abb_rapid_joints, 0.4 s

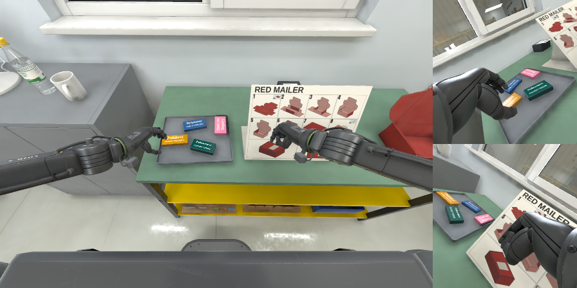R joints 51 78 -72 133 32 -34 62, 454 -192 922, 21 30 -93, 91 30 30, 0, tips 17 37 67, 14 40 104, 5 37 63, -8 34 56, -19 32 50. L joints 80 79 -108 133 11 -27 90, 447 190 911, 22 -39 -89, -92 22 -32, 40, tips 13 -13 104, 18 -65 105, 3 -65 106, -10 -66 102, -23 -67 92. Torso joints 703. Base. Head 0 54. Camera 125 1 1363, 58 0 -81, 0 -100 0
T_ROB_R: MoveAbsJ [51.0,78.0,-71.8,132.7,32.2,-33.5,62.4], vmax, fine, tool0;
T_ROB_R: g_MoveTo 0.0;
T_ROB_R: Set_thumb [17.3,37.2,67.4];
T_ROB_R: Set_index [14.4,40.4,104.2];
T_ROB_R: Set_middle [5.0,36.7,62.6];
T_ROB_R: Set_ring [-8.4,33.6,55.7];
T_ROB_R: Set_little [-18.6,32.3,50.0];
T_ROB_L: MoveAbsJ [80.0,78.9,-108.4,132.7,11.1,-26.8,90.1], vmax, fine, tool0;
T_ROB_L: g_MoveTo 39.8;
T_ROB_L: Set_thumb [12.5,-12.9,104.1];
T_ROB_L: Set_index [18.0,-65.4,105.2];
T_ROB_L: Set_middle [3.3,-65.3,105.6];
T_ROB_L: Set_ring [-10.4,-66.1,101.7];
T_ROB_L: Set_little [-23.0,-67.3,91.9];
Set_torso [702.5];
Set_base [0.0,0.0,0.0];
Set_head [-0.1,54.4];

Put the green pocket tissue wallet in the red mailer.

T_ROB_R: MoveAbsJ [50.9,78.3,-71.8,132.7,32.2,-33.1,62.4], vmax, fine, tool0;
T_ROB_R: Set_thumb [17.4,37.5,67.7];
T_ROB_R: Set_index [14.7,40.7,104.9];
T_ROB_R: Set_middle [5.0,36.5,63.1];
T_ROB_R: Set_ring [-8.4,33.5,55.9];
T_ROB_R: Set_little [-18.7,32.6,50.5];
T_ROB_L: MoveAbsJ [80.0,78.8,-108.3,132.9,11.1,-27.2,90.1], vmax, fine, tool0;
T_ROB_L: g_MoveTo 40.3;
T_ROB_L: Set_thumb [12.5,-13.0,104.1];
T_ROB_L: Set_middle [3.3,-65.0,105.6];
T_ROB_L: Set_little [-22.9,-66.8,91.6];
Set_base [0.6,48.1,0.0];
Set_head [-0.2,54.3];
